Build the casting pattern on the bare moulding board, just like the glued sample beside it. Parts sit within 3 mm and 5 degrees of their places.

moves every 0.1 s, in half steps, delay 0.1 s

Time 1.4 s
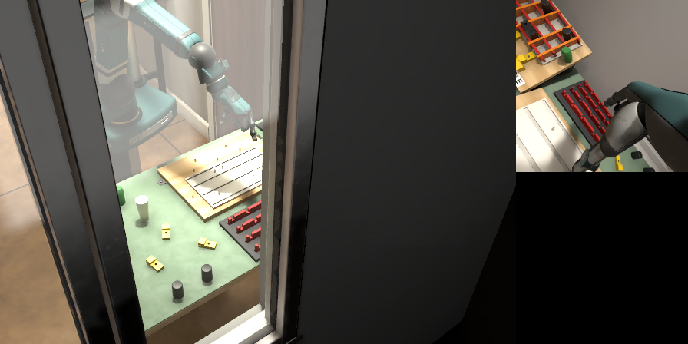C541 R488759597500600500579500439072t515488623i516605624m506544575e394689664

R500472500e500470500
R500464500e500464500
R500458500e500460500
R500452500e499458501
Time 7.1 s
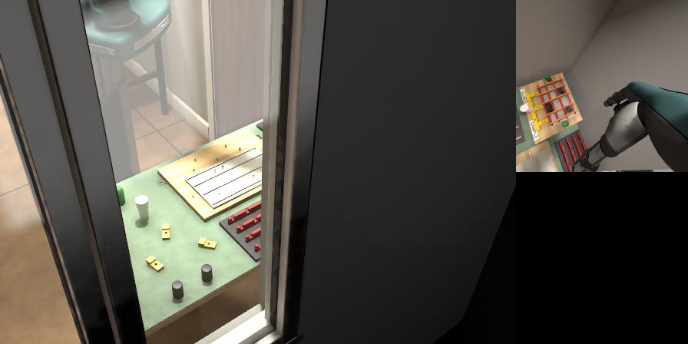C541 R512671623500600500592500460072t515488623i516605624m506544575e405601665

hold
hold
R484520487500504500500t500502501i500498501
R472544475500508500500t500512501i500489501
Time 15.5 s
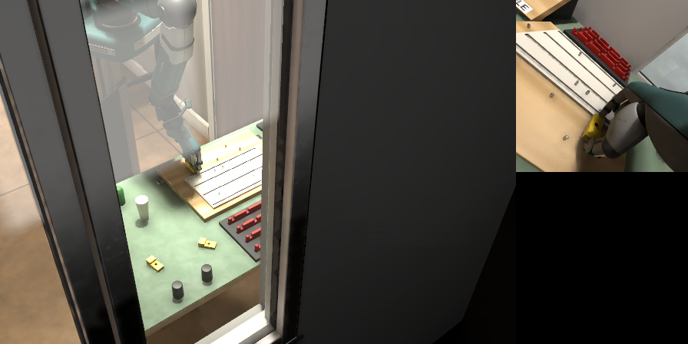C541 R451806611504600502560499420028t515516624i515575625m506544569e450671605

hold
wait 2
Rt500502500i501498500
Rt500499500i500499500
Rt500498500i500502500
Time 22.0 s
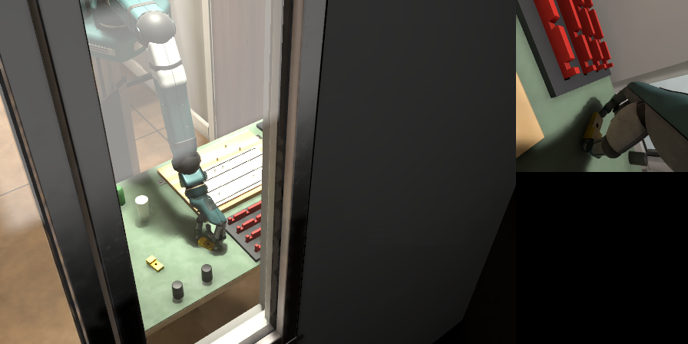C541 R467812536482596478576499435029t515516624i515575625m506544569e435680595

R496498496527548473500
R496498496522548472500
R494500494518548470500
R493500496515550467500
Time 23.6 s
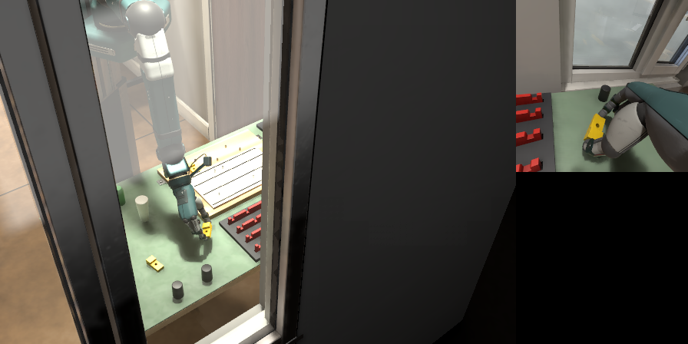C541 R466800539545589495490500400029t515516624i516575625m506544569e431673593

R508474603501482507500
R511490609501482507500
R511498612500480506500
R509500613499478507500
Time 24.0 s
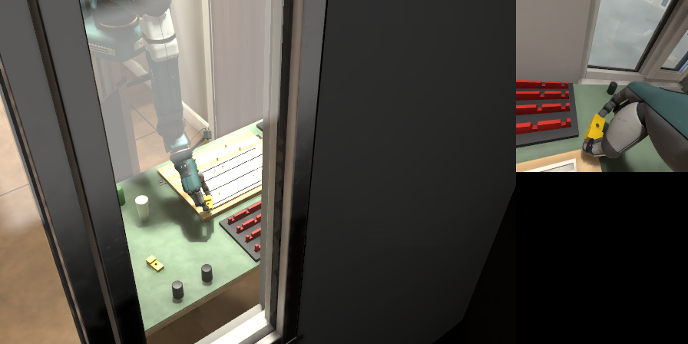C541 R466795564541591501504499400029t515516624i516575625m506544569e436660599

R509500613500478508500
R509500613501476507500
R511502612500476506500
R511502612500474506500
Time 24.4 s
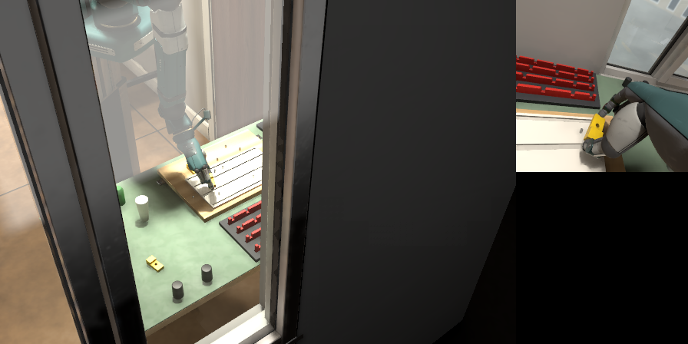C541 R467795584535593506519499402029t515516624i516575625m506544569e442659603

R509500613500472506500
R509500613499470507500
R509506613499468504500
R511514612499468504500
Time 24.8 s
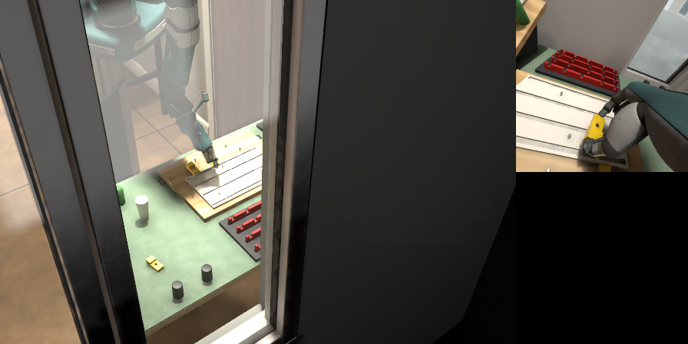C541 R467795608529595511539499408029t515516624i516575625m506544569e451660611

R509526590499472504500
R507542558500482503500
R504540530501492501500
R503520511
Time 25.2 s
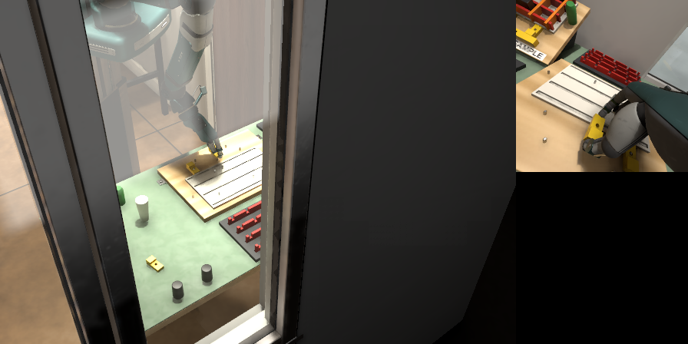C541 R468802624524596515554499416029t515516624i516575625m506544569e462670619

R501504504
hold
R501500501500500500500
R501500499499498501500
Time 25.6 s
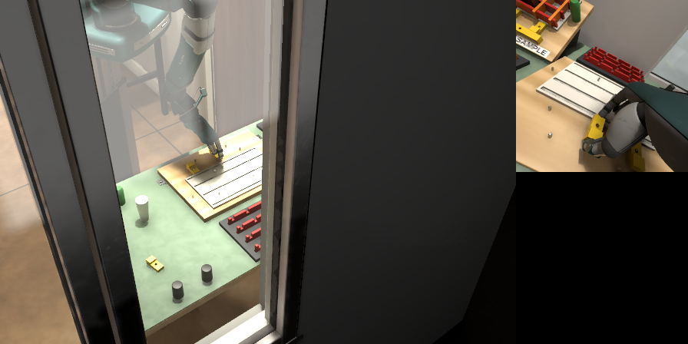C541 R468803625524596515554500416029t515516624i516575625m506544569e463671620

R503502497499496504500
R503504497500496506500
R501508499
R500510500
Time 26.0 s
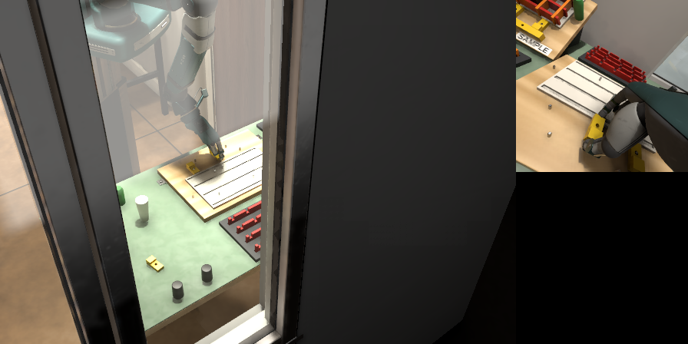C541 R469803624521596516556501417029t515516624i516575625m506544569e463670620

R500510500
R500508500
R500510500
R500508500
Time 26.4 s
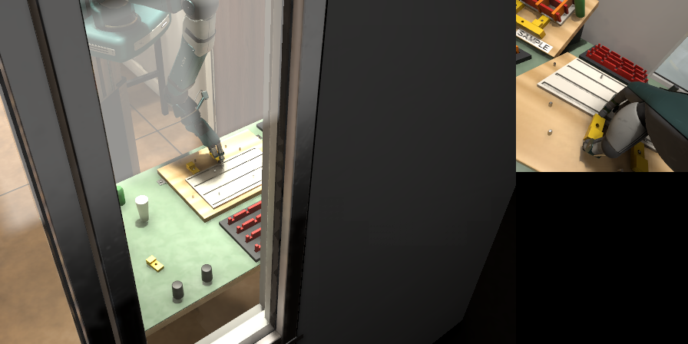C541 R469806624521596516556501417029t515516624i516575625m506544569e463673620

hold
R500500500
hold
hold
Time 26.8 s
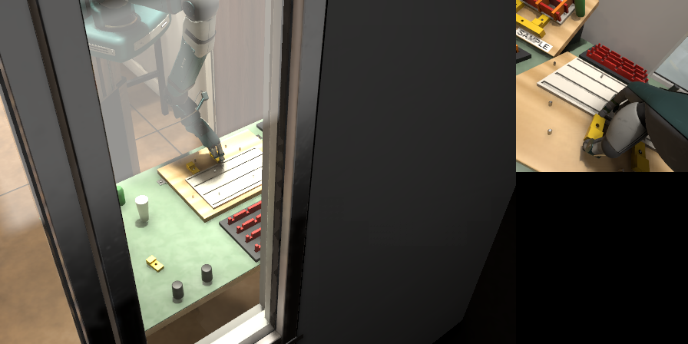C541 R469806624521596515556501417029t515516624i516575625m506544569e463673620

hold
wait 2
R499500501t500502500i500498500
Rt500501500i500499500
Rt500498500i500502500
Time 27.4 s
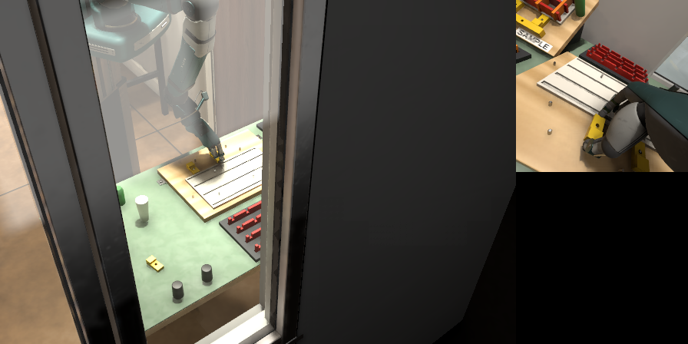C541 R469806624521596516556501417029t515516624i516576625m506544569e463673620

R500496500t500496500i500504500
R500478500t500492500i500508500m500500501
R497460492497500500500t500495500m500500503
R484462459490500504500m500500504
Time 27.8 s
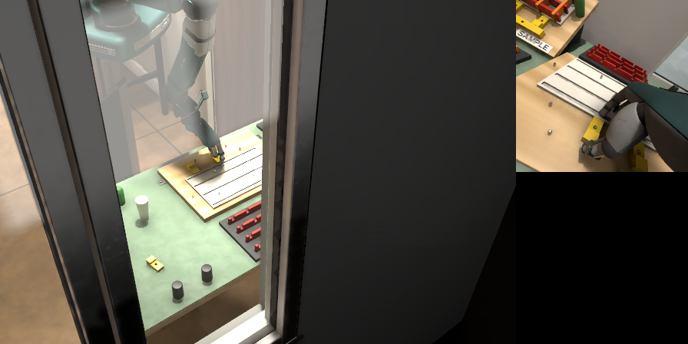C541 R469804624521596516556501417035t515512625i515580626m506544569e463671620

R471474424483502509500m500500504
R464486403480502511500
R461494397480502514500
R460498396482500516500m500500501
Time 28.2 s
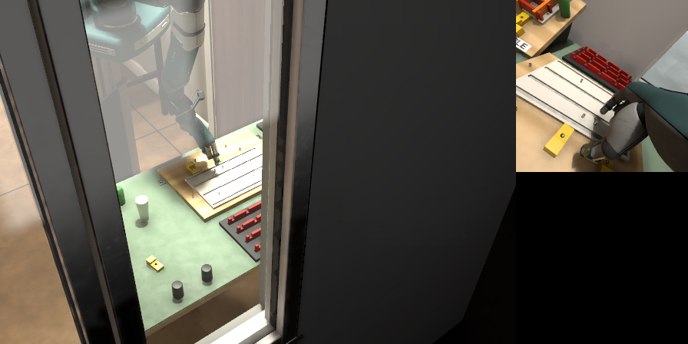C541 R464798610517598505556495417040t515509625i515584626m506544573e454664612

R460498396480498517500
R460498396480496517500
R458500394482496519500
R458500394482494519500
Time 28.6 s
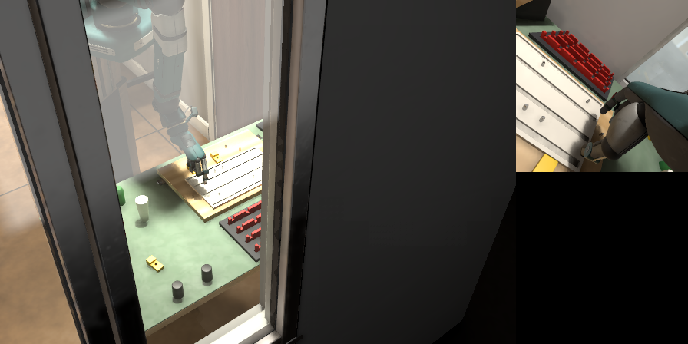C541 R455798585503599490558490419040t515509625i515584626m506544574e439661601

R457500396483494520500
R458500397485492521500
R458500397483490523500
R460500396483490523500
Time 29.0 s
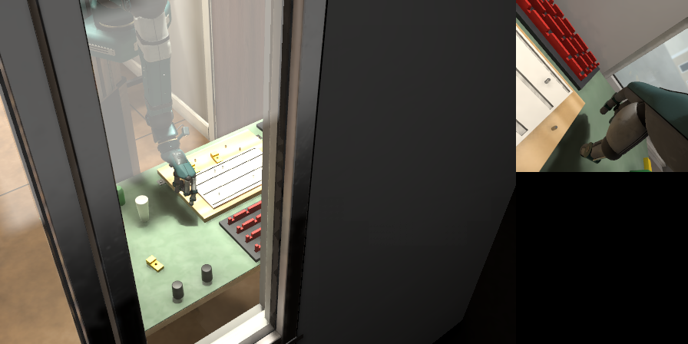C541 R447798566491597479563489423040t515509625i515584626m506544574e431661596

R461500397486490523500
R460500398486488523500
R460500398485488524500
R458504397486488526500
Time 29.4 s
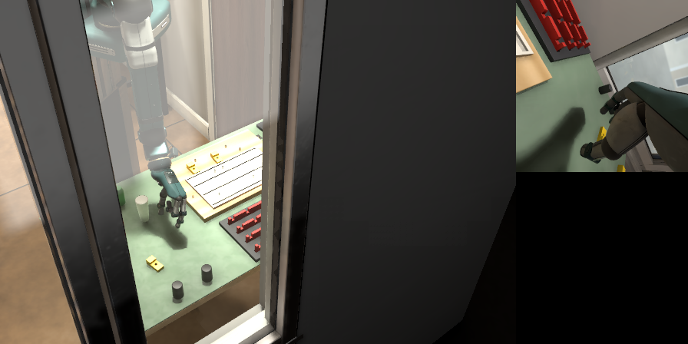C541 R439798543478592468571492429040t515509625i515584626m506544574e423664592

R461510403487488524500
R470518422490490518500
R480524446493492513500
R490518473496496507500
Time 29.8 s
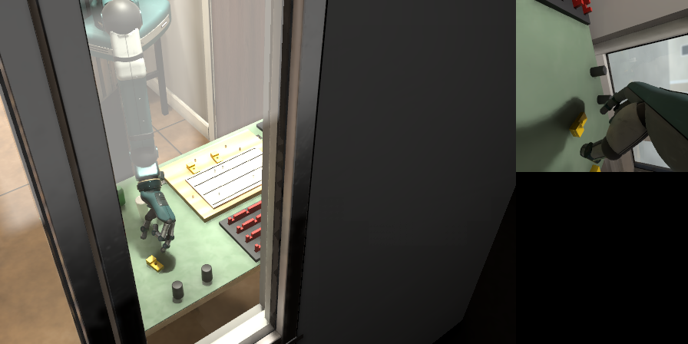C541 R431800523466584457577499436040t515509625i515584626m506544574e417671588

hold
R500500500
hold
R503502500
R508512494504504496500
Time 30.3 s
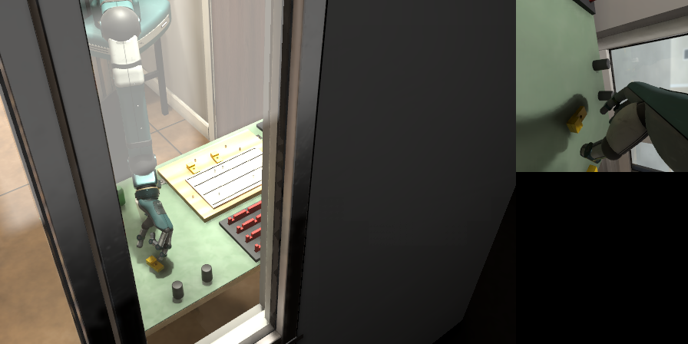C541 R430802519465582455578500438040t515509625i515584626m506544574e416674588

R515524490510508493500
R514534491510506493500
R508538494504504496500
R504532499
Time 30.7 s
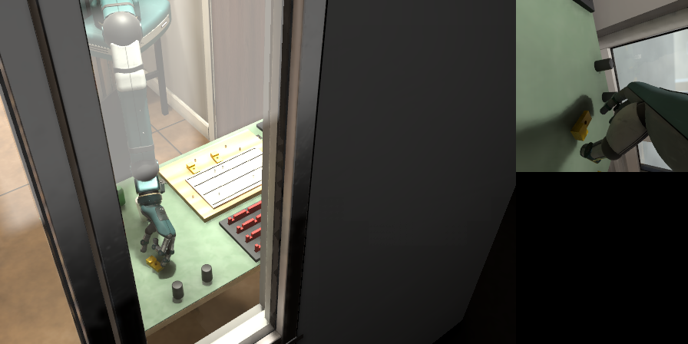C541 R432807518466586461576500435040t515509625i515584626m506544574e417678587

R503522500
R503510500
hold
R500500500
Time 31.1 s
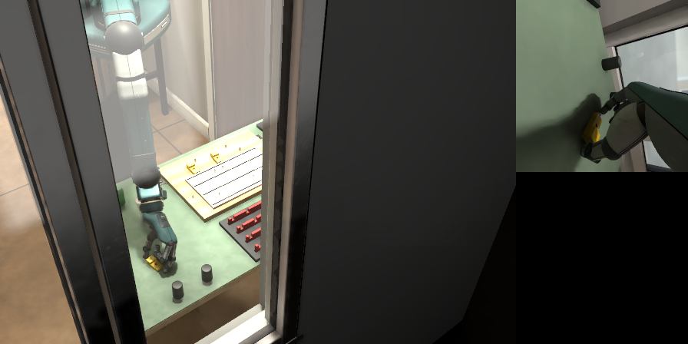C541 R433812517467586461576500434040t515509625i515584626m506544574e417684587

hold
Rt500504500i500495500
hold
Rt500504500i500495500
Rt500504500i500495500
Ri500495500
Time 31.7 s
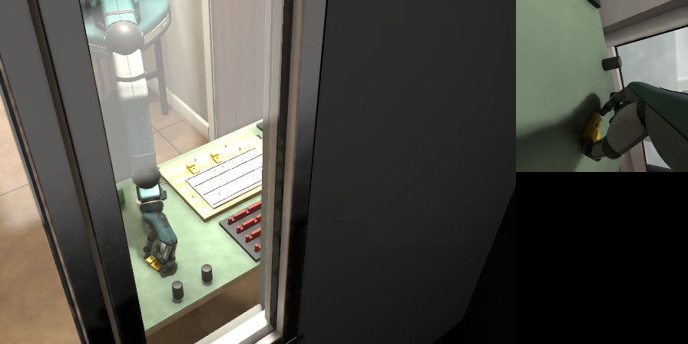C541 R433812517467586461576500434033t515513625i515579626m506544574e417684587

Rt500503500i500495500
Rt500504500i500495500
Rt500502500i500497500
Rt500504499i500497499m500500497
Rt500505499i500495499
R500500500501502499500m500500497
